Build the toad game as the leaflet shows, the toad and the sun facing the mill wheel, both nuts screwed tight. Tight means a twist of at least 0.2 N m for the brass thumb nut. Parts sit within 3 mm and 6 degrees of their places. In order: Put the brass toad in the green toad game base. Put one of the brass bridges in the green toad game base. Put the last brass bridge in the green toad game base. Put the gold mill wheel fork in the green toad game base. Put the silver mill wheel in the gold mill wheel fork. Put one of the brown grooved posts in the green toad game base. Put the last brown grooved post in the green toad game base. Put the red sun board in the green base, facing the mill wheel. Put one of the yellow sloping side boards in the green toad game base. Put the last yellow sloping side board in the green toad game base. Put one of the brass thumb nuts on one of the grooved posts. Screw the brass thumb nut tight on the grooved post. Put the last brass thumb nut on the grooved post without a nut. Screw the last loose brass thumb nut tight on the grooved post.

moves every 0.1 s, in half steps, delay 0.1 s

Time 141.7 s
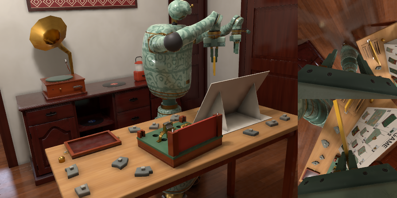C516 R583549590500600500599500485009e520516557 L653555710500600500482500402062e640523778

R453484392498460502500e423496495
R453486392498460502500e432496499
R453486394500460500500e437494502
R453484394500460500500e443498503
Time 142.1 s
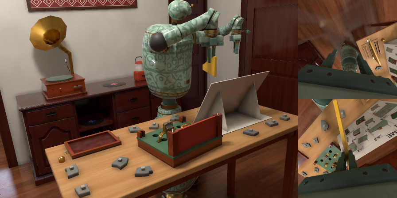C516 R572546565500600501598500517009e505515556 L653555710500600500482500402062e640523778

R453484394498460500500e455498502
R453486394498460500500e466500504
R453488394498460500500e476500503
R458508403498464500500e480506502
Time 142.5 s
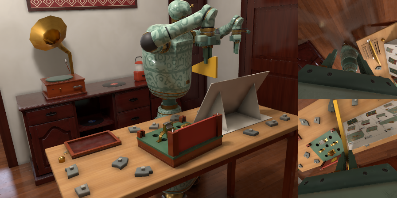C516 R564543546500600501591499542009e497515557 L653555710500600500482500402062e640523778

R463538420498470500500
R475572444498478500500
R485596471
R493606489500496500500
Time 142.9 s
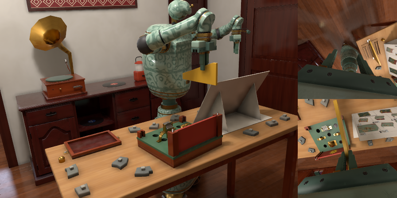C516 R557553531500600500581500558009e493521557 L653555710500600500482500402062e640523778

R497600497
R498584500
R498564500
R498540500
